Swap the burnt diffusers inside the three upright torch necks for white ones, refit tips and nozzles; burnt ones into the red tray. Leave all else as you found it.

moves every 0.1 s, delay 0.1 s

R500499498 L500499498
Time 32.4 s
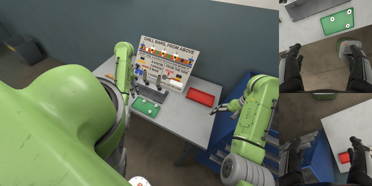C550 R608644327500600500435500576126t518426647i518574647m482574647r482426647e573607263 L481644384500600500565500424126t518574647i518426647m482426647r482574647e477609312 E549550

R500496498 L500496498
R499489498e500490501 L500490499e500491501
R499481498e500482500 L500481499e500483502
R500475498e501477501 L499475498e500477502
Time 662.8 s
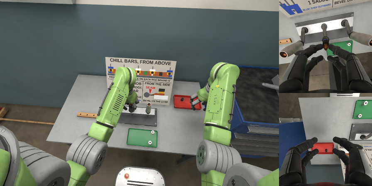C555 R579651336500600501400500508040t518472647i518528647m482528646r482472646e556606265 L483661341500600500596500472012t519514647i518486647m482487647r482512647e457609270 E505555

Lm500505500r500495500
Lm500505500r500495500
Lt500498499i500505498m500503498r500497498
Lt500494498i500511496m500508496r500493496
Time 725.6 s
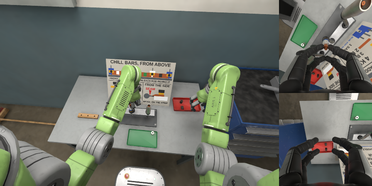C555 R578650334500600501400500508035t518474646i518526646m482526646r482475646e556610264 L489664348500600500453500588009t518513646i518488647m482494645r482506645e461613277 E505555

L501499496500519499500i502513495
L501499496500519500500i502513495
L501499496500520500500i502513494
L500500496500520500500i502513494
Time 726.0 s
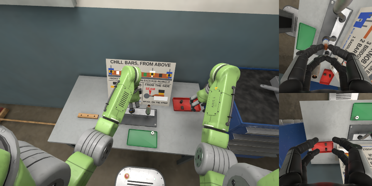C555 R578650334500600501400500508035t518474646i518526646m482526646r482475646e556610264 L490664346500600499481501598009t518513646i518488647m482494645r482506645e461612276 E505555

L500500496501519500500i502513494
L500500496501519500500i502513495
L499500496500519500500i501513495
L499500496500519500500i501513494
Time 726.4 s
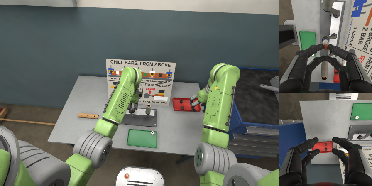C555 R578650334500600501400500508035t518474646i518526646m482526646r482475646e556610264 L490664345500600500511500599009t518513646i518488647m482494645r482506645e460611274 E505555

L499500496500519500500i501513494
L499499496500519500500i501514495e500504499
L499499496500519500500i501514495
L499499496500520500500i501514495
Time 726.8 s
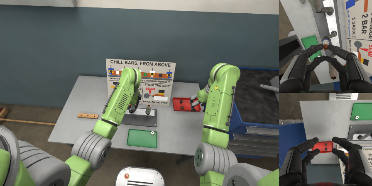C555 R578650334500600501400500508035t518474646i518526646m482526646r482475646e556610264 L489664344500600500539500592009t518513646i518488647m482494645r482506645e460611273 E505555

Re500499501 L498500496500520500500i501514494e499503499
L498500496500519500500e499503499
L498499497500519500500e499500499
L498500497500519500500e499499499
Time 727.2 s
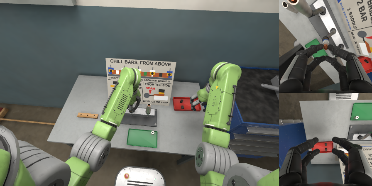C555 R578649334500600501400500508035t518474646i518526646m482526646r482475646e556609264 L488663343500600500565500576009t518513646i518488647m482494645r482506645e459611272 E505555

Re500499501 L498500497500519500500e499503499
L498500497500519500500e499503499
L497499498500520500500e499500499
L497499498500519500500e499499499
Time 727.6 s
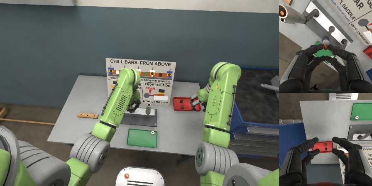C555 R578649334500600501400499508035t518474646i518526646m482526646r482475646e556608264 L487663342500600500584500554009t518513646i518488647m482494645r482506645e459611271 E505555

L497500498500519500500e499502499
L497499498500519500500e499502499
L497499498500520500500e499500499
L497500498500520500500e499499499
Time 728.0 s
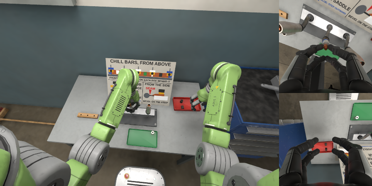C555 R578649334500600501400500508035t518474646i518526646m482526646r482475646e556608264 L486663341500600500596500527009t518513646i518488647m482494645r482506645e458611271 E505555

Re500499501 L497499498500519500500e499502500
L497499499500519500500e499502500
L497500499500519500500e499500500
L497500499500516500500
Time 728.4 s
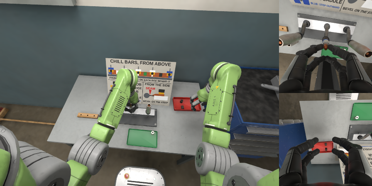C555 R578649334500600501400499508035t518474646i518526646m482526646r482475646e556608264 L485663341500600500600500498009t518513646i518488647m482494645r482506645e458612270 E505555

L498500499500512500500
L499500499500507500500
hold
hold
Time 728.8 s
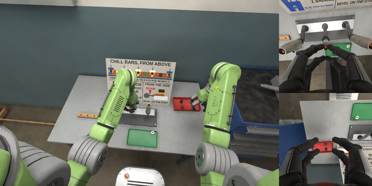C555 R578649334500600501400500508035t518474646i518526646m482526646r482475646e556608264 L484663341499600500598501479009t518513646i518488647m482494645r482506645e457611270 E505555

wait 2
Lt500495498i500508497m500507497r500493497
Lt500499500i500502500m500501500r500499500
Lt500501500i500499500m500499500r500501500
Lt500502500i500499500m500499500r500501500
Lt500502500i500498500m500498500r500502500
Lt500503500i500498500m500498500r500502500
Lt500506500i500494499m500490500r500510500
L499499499t500504500m500490500r500511500
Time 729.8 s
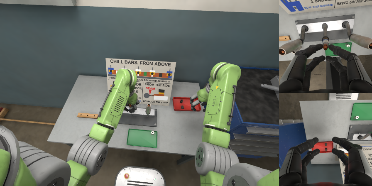C555 R578649334500600501400499508035t518474646i518526646m482526646r482475646e556608264 L484663341500600500598500479015t518516646i518485647m482491646r482508646e457611270 E505555

Lm500491501r500509501
hold
L500499499500498500500
L500499499500495500500r500501500
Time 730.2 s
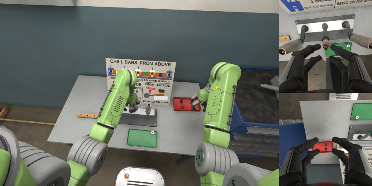C555 R578649334500600501400499508035t518474646i518526646m482526646r482475646e556608264 L484663341500600500598500479024t518520646i518480646m482481647r482519646e457611270 E505555

L501500499500490500500m500499500r500501500
L502500499500485500500
L502500499500482500500
L503499499500481500500
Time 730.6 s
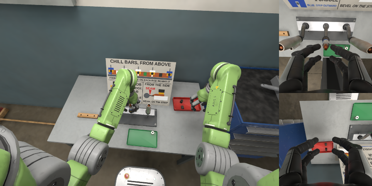C555 R578649334500600501400499508035t518474646i518526646m482526646r482475646e556608264 L484663341499600500600501494025t518520646i518480646m482480647r482520647e458612270 E505555

L503499499500480500500
L503500499501480500500
L502500499501481500500
L502499499500481499500
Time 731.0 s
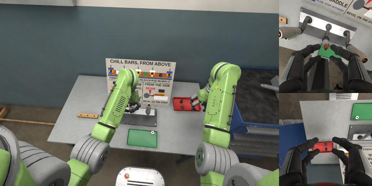C555 R578649334500600501400499508035t518474646i518526646m482526646r482475646e556608264 L486663341499600500597501523025t518520646i518480646m482480647r482520647e458614271 E505555

L503499500500481499500
L502500501500481500500
L502500501500481500500
L502500501500481500500
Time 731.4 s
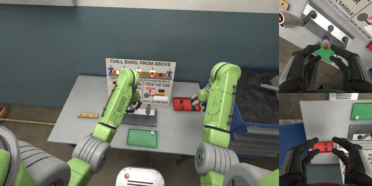C555 R578649334500600501400499508035t518474646i518526646m482526646r482475646e556608264 L487663342500600500586500550025t518520646i518480646m482480647r482520647e459615272 E505555

L502499501500480500500
L502499501500480500500
L502499501500481500500
L502499501500481500500
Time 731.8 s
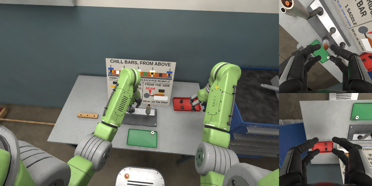C555 R578649334500600501400499508035t518474646i518526646m482526646r482475646e556608264 L488663342500600500567500574025t518520646i518480646m482480647r482520647e459617273 E505555

L502499501500481500500
L501499502500481500500
L501500502500481500500
L501500502500481500500
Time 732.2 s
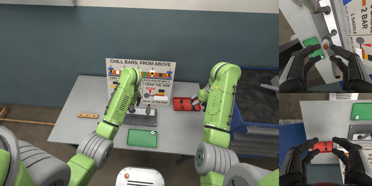C555 R578649334500600501400499508035t518474646i518526646m482526646r482475646e556608264 L489663343500600500543500590025t518520646i518480646m482480647r482520647e460618274 E505555

L501500502500481500500
L500499502501481500500
L500499501501481500500
L500499501500481500500
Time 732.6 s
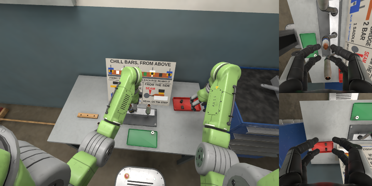C555 R578649334500600501400499508035t518474646i518526646m482526646r482475646e555608263 L490663345500600500515500599025t518520646i518480646m482480647r482520647e461619276 E505555

L499499502500480500500
L499499503500480500500
L499501502500481500500
L499500502500481500500
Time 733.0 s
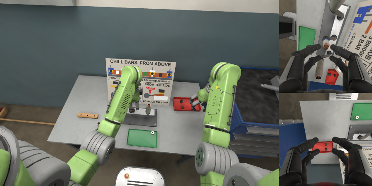C555 R578649334500600501400499508035t518474646i518526646m482526646r482475646e556608264 L490663346500600500485500599025t518520646i518480646m482480647r482520647e461621277 E505555

L498500502500481500500
L498499502500481500500
L498499502500481500500
L498499502500481500500
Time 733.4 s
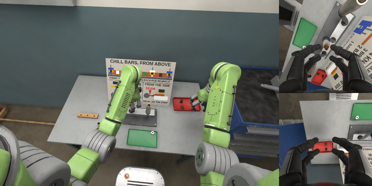C555 R578649334500600501400499508035t518474646i518526646m482526646r482475646e556608263 L490663347500600500457500590025t518520646i518480646m482480647r482520647e462622279 E505555

L498499501500481500500
L497499501501481500500
L497500502501481500500
L497500502500481500500
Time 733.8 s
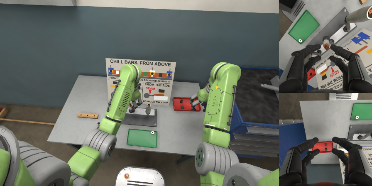C555 R578649334500600501400499508035t518474646i518526646m482526646r482475646e555608263 L489663349500600500433500574025t518520646i518480646m482480647r482520647e462623280 E505555

L498499501500481500500
L498500500500481500500
L497500501500480500500
L497499501500480499500
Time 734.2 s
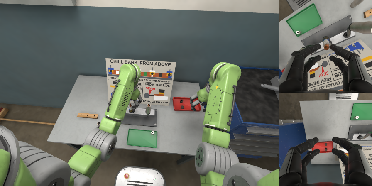C555 R578649334500600501400499508035t518474646i518526646m482526646r482475646e556608263 L488663350500600500414500551025t518520646i518480646m482480647r482520647e462624281 E505555

L497498500500481499500e499497500
L496499500500481500500e499496499
L496499500500481500500e499498500
L496500499500481500500
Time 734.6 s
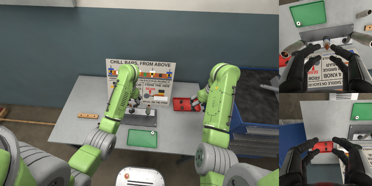C555 R578650334500600501400500508035t518474646i518526646m482526646r482475646e555609263 L487664350500600500403500523025t518520646i518480646m482480647r482520647e461625281 E505555

L496499499500481500500
L496499500500481500500
L497500499500481500500
L497500498500481500500
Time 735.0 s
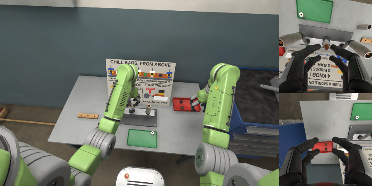C555 R578650334500600501400500508035t518474646i518526646m482526646r482475646e555609263 L485664351500600500400500494025t518520646i518480646m482480647r482520647e461626281 E505555

L496499498500480500500
L496499498500480500500
L496499499500481500500
L497500498500481500500
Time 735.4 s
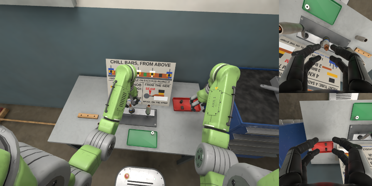C555 R578650334500600501400499508035t518474646i518526646m482526646r482475646e555609263 L484664350501600500406500465025t518520646i518480646m482480647r482520647e460627281 E505555

L497500498500481500500
L497499498500481500500
L497499497500481500500
L497499496500481500500
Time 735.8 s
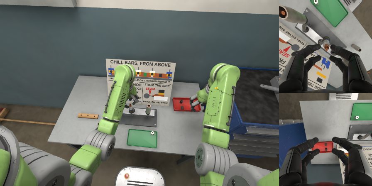C555 R578650334500600501400499508035t518474646i518526646m482526646r482475646e555609263 L483665350500600500421500439025t518520646i518480646m482480647r482520647e460629281 E505555

L497500496500481500500
L498500497500481500500
L498499497500480500500
L498499496500480500500
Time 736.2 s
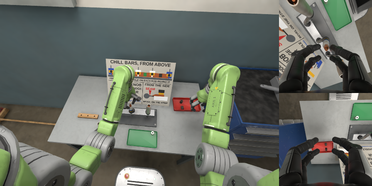C555 R578650334500600501400499508035t518474646i518526646m482526646r482475646e556609263 L482665349500600500442500419025t518520646i518480646m482480647r482520647e460630280 E505555

L497500496500481500500
L498500496500481500500
L498499496500481500500
L499499496500481500500
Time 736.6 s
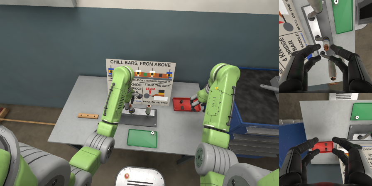C555 R578650334500600501400499508035t518474646i518526646m482526646r482475646e555609263 L481665348500600500469500405025t518520646i518480646m482480647r482520647e459630279 E505555

L499499497500481500500
L499500496500481500500
L499500496500481500500
L500499496500481500500
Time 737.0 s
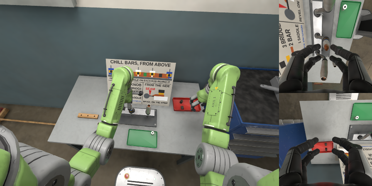C555 R578650334500600501400499508035t518474646i518526646m482526646r482475646e555609263 L480665347500600500497500400025t518520646i518479646m482480647r482520647e459630278 E505555

L500499496500481500500
L500499496500481500500
L500499496500482500500
L500499497500486500500
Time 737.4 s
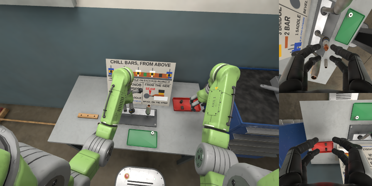C555 R578650334500600501400499508035t518474646i518526646m482526646r482475646e556609263 L480664345500600500526500404025t518520646i518480646m482480647r482520647e459630277 E505555

L500499498500491500500
L500500498500496500500
hold
hold
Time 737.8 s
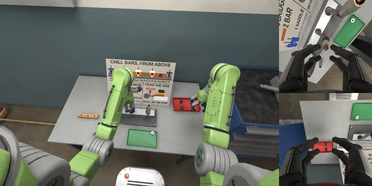C555 R578650334500600501400499508035t518474646i518526646m482526646r482475646e556609263 L481664344500600500541500409025t518520646i518480646m482480647r482520647e459630276 E505555

hold
L499499499
Lt500498500i500502500m500503500r500497500
L498499499t500499500m500503499r500497499
Lt500496499i500507498m500508497r500492497
Lt500497500i500503500m500502500r500498500
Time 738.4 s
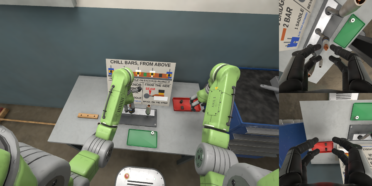C555 R578650334500600501400499508035t518474646i518526646m482526646r482475646e555609263 L480664344500600500541500409022t518519646i518481646m482483646r482517646e458630276 E505555

Li500503499m500503499r500497499
Lt500500501i500499501m500498501r500502501
Lt500499500i500502500m500502500r500498500
Lt500495498i500507498m500507498r500494498
Lt500491497i500513496m500513496r500488496
Lt500501500i500502501m500501501r500499501
